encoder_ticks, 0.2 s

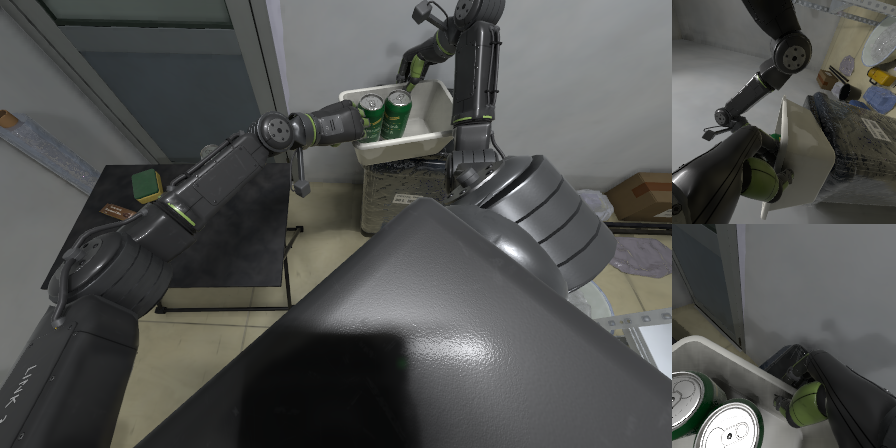R joints 19 45 39 85 43 -103 3, 402 -581 657, -3 36 -93, 88 -44 -19, 0, tips 16 39 123, 22 51 125, 5 51 124, -12 50 121, -27 50 109. L joints 68 -20 -85 58 108 -28 -88, 381 -384 661, 33 -63 -70, 62 70 -35, 0, tips 17 -43 122, 22 -54 124, 4 -55 124, -12 -55 122, -28 -54 109. Torso joints 134. Camera 69 -48 1083, 35 -31 -88, -67 -74 0
2270,2557,2492,3014,2539,871,2083,0,16,39,123,22,51,125,5,51,124,-12,50,121,-27,50,109,2817,1821,1084,2711,3275,1733,1046,0,17,-43,122,22,-54,124,4,-55,124,-12,-55,122,-28,-54,109,134

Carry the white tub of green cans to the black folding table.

2275,2594,2457,3029,2576,856,2132,0,16,67,109,19,32,115,5,44,120,-12,48,120,-27,50,109,2845,1841,1091,2744,3276,1729,1081,0,19,-65,110,20,-39,117,5,-48,121,-12,-50,120,-27,-54,109,134
